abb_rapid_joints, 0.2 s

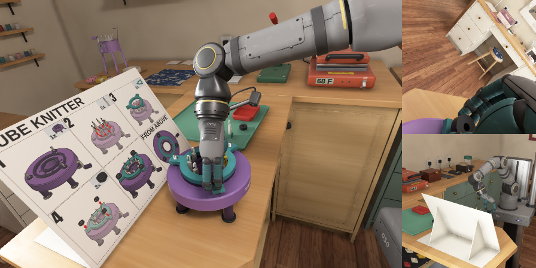R joints 26 32 15 75 29 82 -106, 507 -21 123, 1 0 -100, 5 100 0, 19, tips 14 23 105, 18 53 105, 3 55 105. Torso joints 539. Base. Camera 439 299 425, 23 -82 -52, -97 -20 -11
MoveAbsJ [26.2,31.8,15.4,75.4,28.6,81.6,-106.2], vmax, fine, tool0;
g_MoveTo 18.6;
Set_thumb [14.3,22.9,104.6];
Set_index [17.9,53.4,104.9];
Set_middle [3.2,54.9,104.7];
Set_torso [538.9];
Set_base [0.0,0.0,0.0];

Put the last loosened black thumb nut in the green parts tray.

MoveAbsJ [24.4,39.1,17.2,64.0,23.3,93.3,-114.1], vmax, fine, tool0;
g_MoveTo 4.0;
Set_thumb [12.3,43.9,97.6];
Set_index [16.7,41.2,100.7];
Set_middle [3.7,48.4,102.2];
Set_base [0.1,0.0,0.0];
